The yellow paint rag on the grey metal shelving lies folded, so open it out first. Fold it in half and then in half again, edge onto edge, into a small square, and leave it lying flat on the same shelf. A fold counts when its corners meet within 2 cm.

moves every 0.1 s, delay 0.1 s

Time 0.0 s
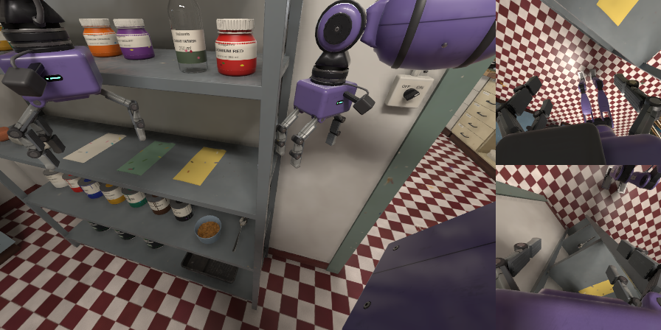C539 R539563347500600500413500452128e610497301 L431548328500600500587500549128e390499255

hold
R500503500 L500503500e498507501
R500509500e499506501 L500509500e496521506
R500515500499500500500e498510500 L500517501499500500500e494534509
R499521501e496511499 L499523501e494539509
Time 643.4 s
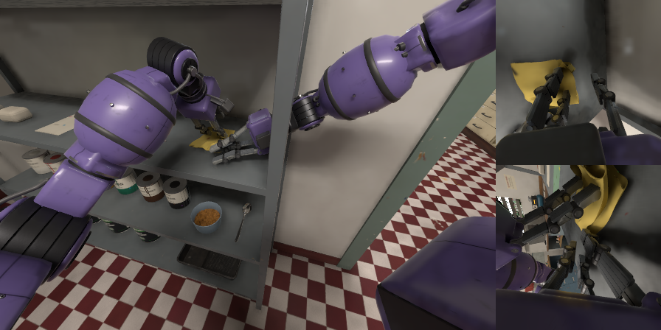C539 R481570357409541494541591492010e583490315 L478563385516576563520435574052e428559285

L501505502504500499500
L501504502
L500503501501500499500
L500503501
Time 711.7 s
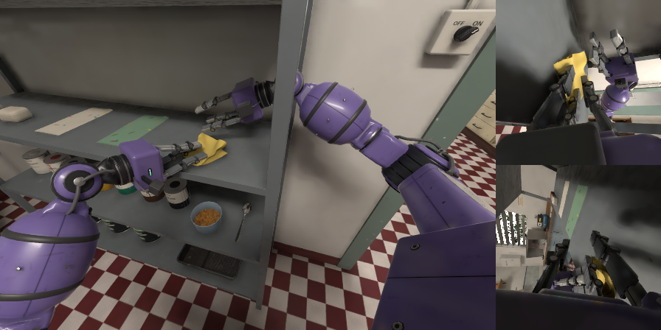C539 R470556382408538511538592502036e589562325 L464570358567519572513402514012e412602243

R501509501
R503509501
R504509502
R503508502
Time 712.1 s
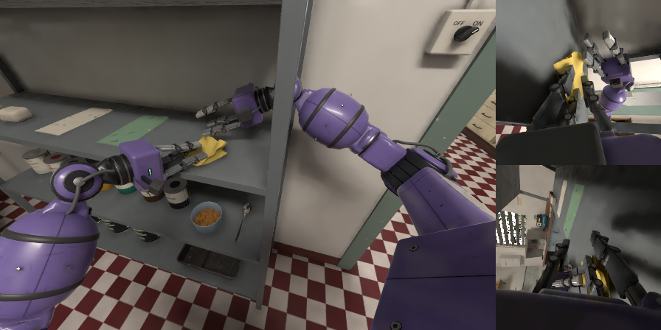C539 R471560382408537512538592502036e589564324 L464569358567519572513402514012e412602243

hold
hold
hold
R500501501
hold
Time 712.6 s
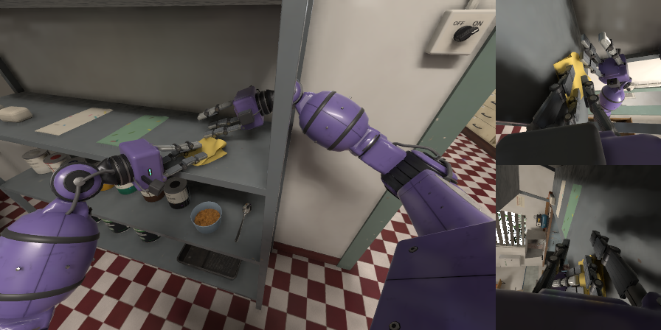C539 R471561383408537512538592502036e589565324 L464569358567519572513402514012e412602243

R502503501
R503506501
R504507501
R503506501
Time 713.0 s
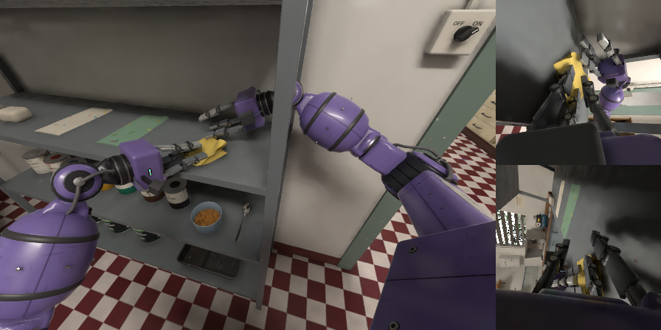C539 R472563383408538512538592502036e590566323 L464569358567519572513402514012e412602243

R503506501
R502506501
hold
R501502501
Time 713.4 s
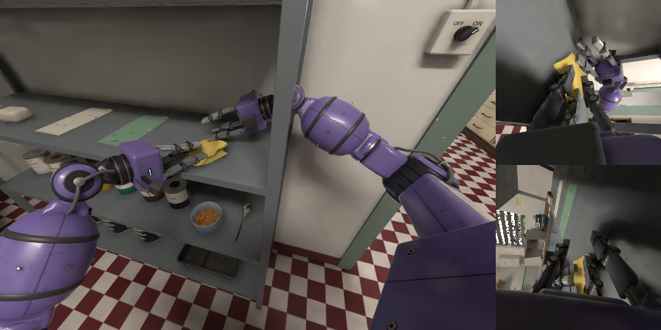C539 R473565383408537512538593502036e590567323 L464569358567519572513402514012e412602243

hold
hold
L502494502497497502500e500495507
L505486505494494505500
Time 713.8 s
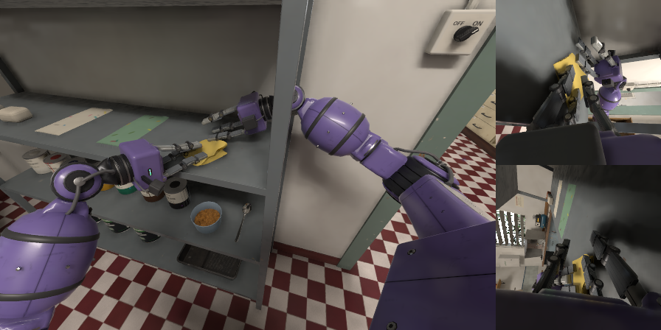C539 R474565383408537512538593502035e591567323 L464569358567520572514402515012e412601244

L508483508494493505500
R500500500 L510486509495492504500
L512487510496491503500
L513487511497491503500
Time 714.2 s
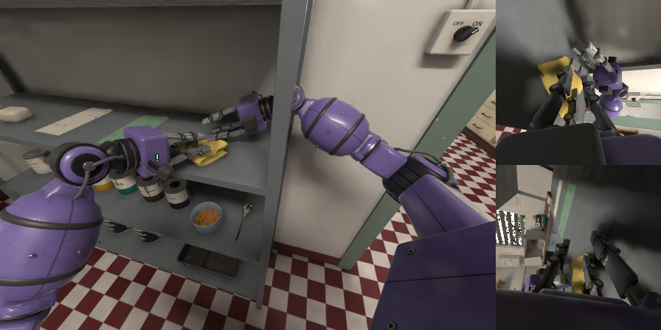C539 R474565383408537512538593502035e591567323 L468563362556530577518405525014e413595252

L513491511497492502500
L513495509498494501500
L508498506
hold
